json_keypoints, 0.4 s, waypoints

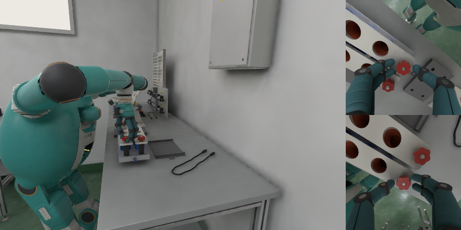R 357 -151 128, 0 0 -100, 78 -63 0, 36, tips 0 -27 145, 12 26 146, -12 26 147. L 283 92 128, 0 0 -100, -76 64 0, 37, tips 0 28 145, 12 -26 146, -12 -26 146. Base. Camera 538 -879 390, 2 98 -22, 100 -1 2
{"right": {"points": [356.8, -151.9, 247.7, 334.8, -133.8, 127.8, 378.6, -168.9, 127.6], "thumb": [0.0, -27.1, 145.3], "index": [11.5, 25.8, 146.2], "middle": [-11.5, 26.4, 146.6]}, "left": {"points": [282.6, 92.3, 247.8, 261.1, 110.6, 127.7, 304.8, 73.9, 127.8], "thumb": [0.0, 28.2, 144.9], "index": [11.5, -26.0, 146.1], "middle": [-11.5, -25.9, 146.2]}, "base": [0.0, 0.0, 0.000]}

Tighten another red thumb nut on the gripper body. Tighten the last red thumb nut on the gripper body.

{"right": {"points": [356.5, -152.4, 247.9, 328.4, -157.5, 128.0, 383.7, -146.8, 127.8], "thumb": [0.0, -27.3, 145.3], "index": [11.5, 25.7, 146.1], "middle": [-11.5, 26.7, 146.5]}, "left": {"points": [282.9, 91.8, 247.7, 254.8, 87.7, 127.6, 311.4, 96.4, 127.7], "thumb": [0.0, 28.1, 145.2], "index": [11.5, -26.4, 146.1], "middle": [-11.5, -25.7, 146.1]}, "base": [0.2, -0.1, 0.000]}
